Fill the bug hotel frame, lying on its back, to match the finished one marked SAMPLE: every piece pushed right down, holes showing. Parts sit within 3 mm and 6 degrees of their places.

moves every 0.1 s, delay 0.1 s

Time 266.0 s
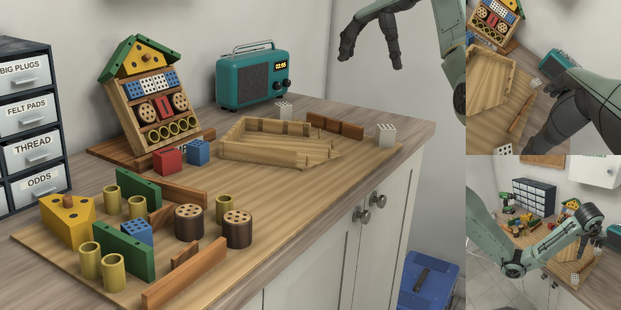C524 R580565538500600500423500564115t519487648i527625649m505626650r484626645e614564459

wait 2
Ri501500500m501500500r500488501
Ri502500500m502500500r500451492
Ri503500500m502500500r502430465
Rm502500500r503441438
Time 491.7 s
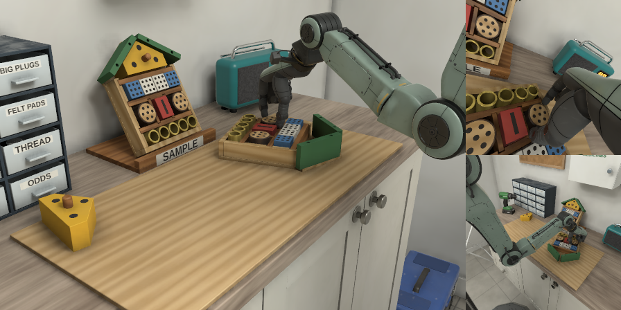C524 R524600535492600500455497589036t519518649i519593650m508552582r487550573e593572444

R499490498t500508500i500493500
R495482494t500512500i500491500
R484480483500498499500t500501500i500499500
R474484472500496499500t501505499i501494499m500500499r500501499
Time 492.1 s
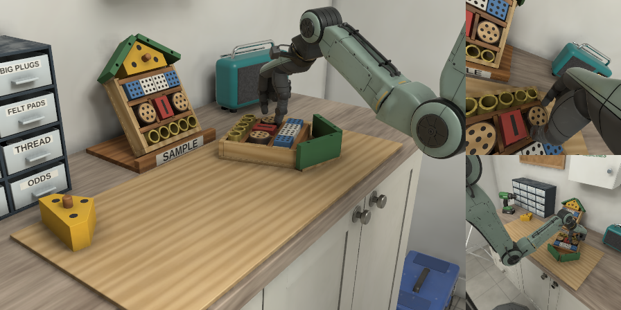C524 R523596534492600500456497590026t519525649i519587650m508552589r487548579e593572445

R467491465500495499500t501500500i500498500m500500501r500500501
R465497462499495499500t500504500i500496500r500500501
R465499462499495500500t500503500i500497500r500500501
R465500462500494500500t500505499i501495499m500500499r500500499
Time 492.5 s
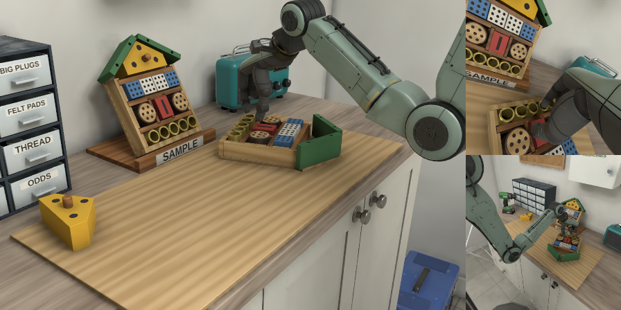C524 R510591519494600500450497586021t520528649i520584650m508552589r487548580e589572442

R465500462500493499500t501512498i502488498m500500496r500500496
R465500462500493499500t500499500i500502500m499500500r499500500
R465500462499493500500t500504500i500497500m499500500r500501500
R465500461499493500500t499495501i499505501m500500502r500500502
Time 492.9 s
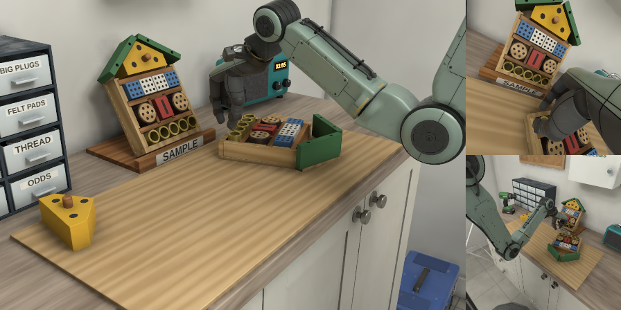C524 R495591501495600500442497581009t520536647i521576649m508552587r486548578e585572439

R465499462500493500500
R465500462500493499500i499503501
R465500462499493499500
R465500462499493500500
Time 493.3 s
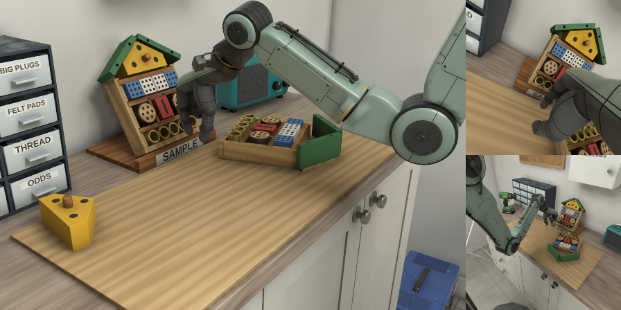C524 R478591481497600500432498574016t519532648i520581650m508552589r486548579e576570436

R465500462500493500500
R465499461500492500500
R465499461500493500500
R466500462500493500500
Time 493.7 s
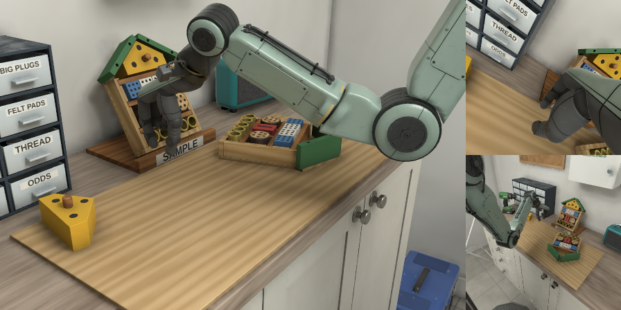C524 R463591463498600500425499566016t519531648i520581650m508552589r486548579e566566432

R466500462500493500500
R465499462500494500500
R465499463500495500500
R467499464500495500500
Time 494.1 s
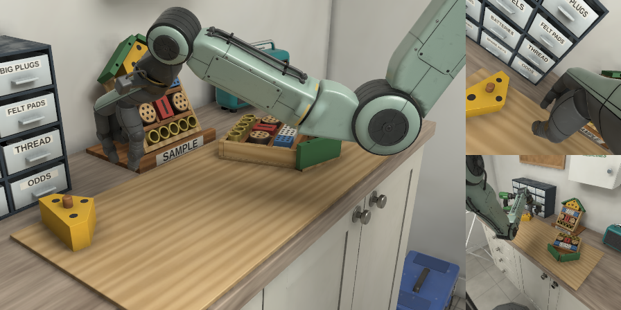C524 R450591448499600500419500559016t519531648i520581650m508552589r486548579e558562428

R471500468499495500500
R475500473499496500500
R482501480500498501500
R489502487500499501500
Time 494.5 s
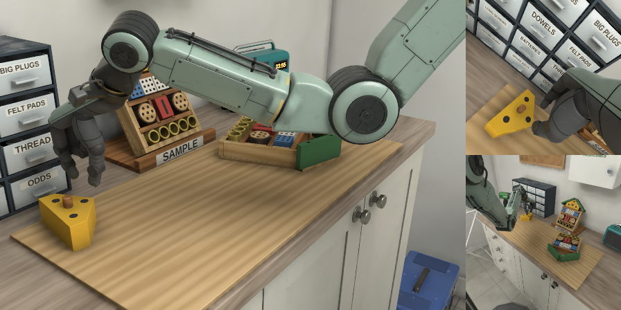C524 R437591433501600500415501553016t519531648i520581650m508552589r486548579e548556423

R495501495
R498499499
hold
hold
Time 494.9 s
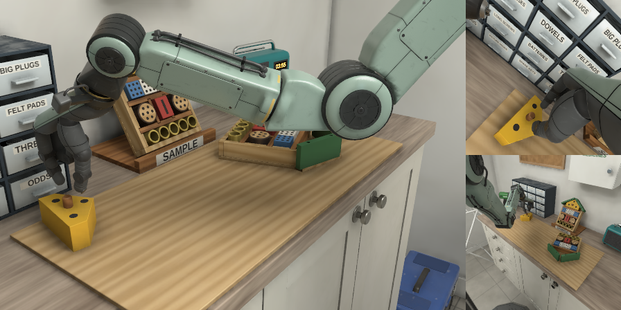C524 R434592429500600500415500552016t519531648i520581650m508552589r486548579e545554422

R498507497
R496514495
R497515496
R499513497
